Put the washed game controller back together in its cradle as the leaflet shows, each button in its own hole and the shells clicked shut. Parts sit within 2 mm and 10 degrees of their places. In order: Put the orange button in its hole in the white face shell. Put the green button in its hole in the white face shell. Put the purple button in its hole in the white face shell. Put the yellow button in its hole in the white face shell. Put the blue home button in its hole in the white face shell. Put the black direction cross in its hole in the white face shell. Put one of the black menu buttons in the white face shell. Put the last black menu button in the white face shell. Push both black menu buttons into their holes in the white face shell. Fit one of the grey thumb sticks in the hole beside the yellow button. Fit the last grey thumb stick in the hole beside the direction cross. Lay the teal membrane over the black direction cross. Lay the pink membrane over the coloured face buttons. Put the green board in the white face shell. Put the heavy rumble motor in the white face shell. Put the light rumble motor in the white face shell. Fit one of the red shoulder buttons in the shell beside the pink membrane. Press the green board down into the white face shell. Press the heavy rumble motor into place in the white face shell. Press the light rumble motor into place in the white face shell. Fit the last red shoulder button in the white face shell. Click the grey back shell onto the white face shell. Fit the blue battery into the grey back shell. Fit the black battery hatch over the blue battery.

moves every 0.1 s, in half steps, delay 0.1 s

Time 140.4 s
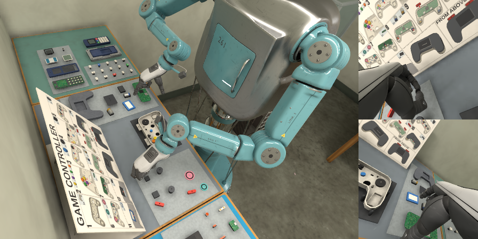C549 R494672429500600499403500477072t515488623i515605624m506544574e490623503 L498684344500600500573500568000t517465606i519445608m506457570e588641349

R500500500
hold
hold
hold
L518500509
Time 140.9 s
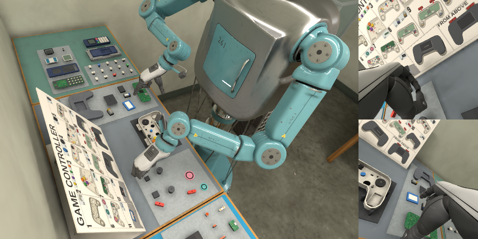C549 R494672429500600499403500477072t515488623i515605624m506544574e490623503 L498683344500600500573500568000t517465606i519445608m506457570e588641348

L540500522
L566502538
L581502547
L587504549
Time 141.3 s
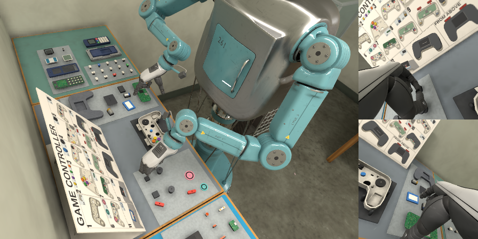C549 R494672429500600499403500477072t515488623i515605624m506544574e490623503 L506683348500600500573500568000t517465606i519445608m506457570e595643349

L582510546e571506506
L567520536
L545528525
L522528514
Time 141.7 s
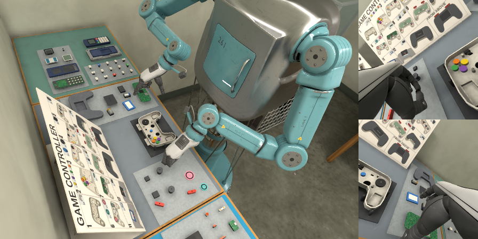C549 R494672429500600499403500477072t515488623i515605624m506544574e490623503 L523685358500600500573500568000t517465606i519445608m506457570e611645350

L507524504
L500516500
L500510500
hold
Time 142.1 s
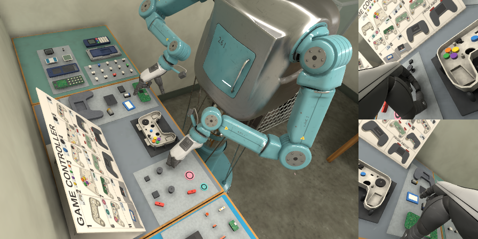C549 R494672429500600499403500477072t515488623i515605624m506544574e490623503 L526690359500600500573500568000t517465606i519445608m506457570e614645352

hold
hold
L500502500
hold
Li500501499
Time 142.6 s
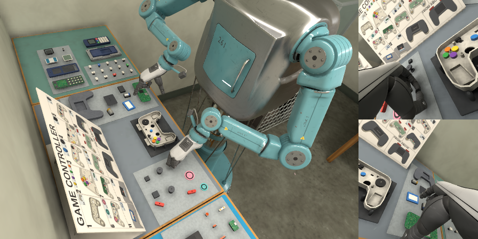C549 R494672429500600499403500477072t515488623i515605624m506544574e490623503 L526690359500600500573500568000t517465606i519445608m506457570e614645352

Lt500500501i500500501
Lt500501500i500499500
Lt500502500i500498500
Lt500503501i499497500
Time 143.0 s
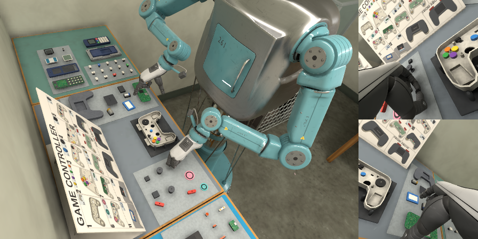C549 R494672429500600499403500477072t515488623i515605624m506544574e490623503 L526690359500600500573500568000t517466606i519445608m506457570e614645352

Lt500504501i499496500
Lt500503500i499495501
Lt500500499i499495500
hold
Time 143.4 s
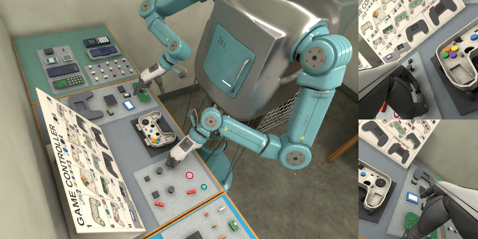C549 R494672429500600499403500477072t515488623i515605624m506544574e490623503 L526690359500600500573500568006t517470607i518441608m506457570e614645352

hold
Li500499501
hold
L500496500500504500500i500500501
L500486500500512500500
L500482500500528500500i500499500m500500501
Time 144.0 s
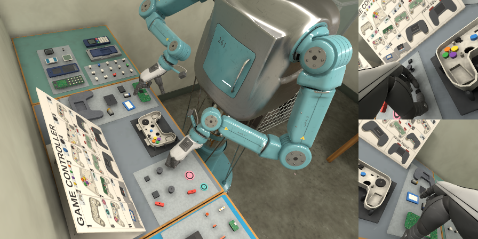C549 R494672429500600499403500477072t515488623i515605624m506544574e490623503 L526690359500600500574500567006t517469606i518438609m506457570e614645352

L498486499500552500500i500500499m500500502
L499492497500568500500e515454422
L499494497500574500500m500500502e510446419
L497494498502574501500m500500502
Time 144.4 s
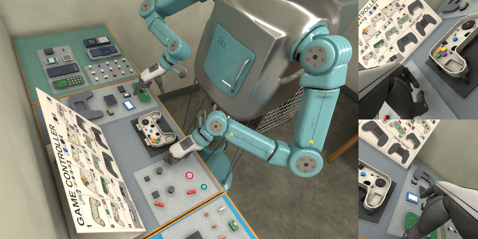C549 R494672429500600499403500477072t515488623i515605624m506544574e490623503 L526687359500600499592500538006t517469606i518438608m506457572e616639341

L496494500503574499500
L497494498503574499500
L497492498502574501500
L496494495502574501500
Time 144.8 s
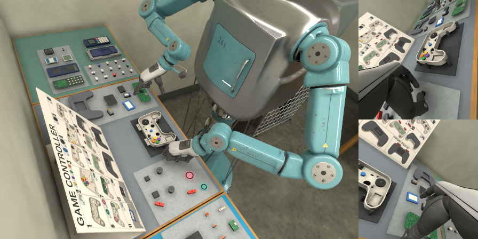C549 R494672429500600499403500477072t515488623i515605624m506544574e490623503 L525686359501600500599499484006t517469606i518438608m506457574e615627326

L494494494501574498500
L491494495500572500500
L491496495502566501500
L494496499503548499500
